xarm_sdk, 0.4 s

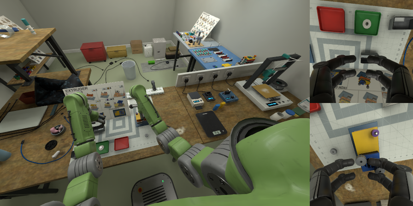R 538 -85 109, -3 -12 -99, 97 -26 0, 28, tips 18 -22 131, 18 22 130, -18 22 131, -18 -22 131. L 539 249 138, 0 0 -100, 2 100 0, 22, tips 18 19 131, 18 -19 130, -18 -19 130, -18 18 130. Base. Camera 108 -21 786, 60 -19 -78, -29 -96 0
right.set_servo_cartesian([537.6, -85.0, 109.4, -180.0, 7.4, 75.2])
right.set_gripper_position(189)
right.move_thumb(18.1, -21.9, 130.7)
right.move_index(18.4, 22.1, 130.4)
right.move_middle(-18.4, 22.1, 130.5)
right.move_ring(-18.4, -22.0, 130.8)
left.set_servo_cartesian([538.7, 249.5, 137.7, 179.9, 0.1, 179.1])
left.set_gripper_position(150)
left.move_thumb(18.4, 19.2, 130.5)
left.move_index(18.4, -19.0, 130.2)
left.move_middle(-18.4, -19.0, 130.2)
left.move_ring(-18.4, 18.4, 130.1)
base.move(0.0, 0.0, 0.0)

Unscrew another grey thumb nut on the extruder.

right.set_servo_cartesian([531.8, -83.6, 108.3, -180.0, 7.5, 56.7])
right.set_gripper_position(187)
right.move_thumb(18.1, -21.8, 130.7)
right.move_index(18.4, 22.0, 130.4)
right.move_middle(-18.4, 22.3, 130.9)
right.move_ring(-18.4, -21.5, 130.1)
left.set_servo_cartesian([538.2, 249.1, 137.2, 179.9, 0.0, 179.1])
left.set_gripper_position(151)
left.move_thumb(18.4, 18.9, 129.9)
left.move_index(18.4, -18.6, 130.2)
left.move_middle(-18.4, -18.6, 130.2)
left.move_ring(-18.4, 18.6, 130.2)
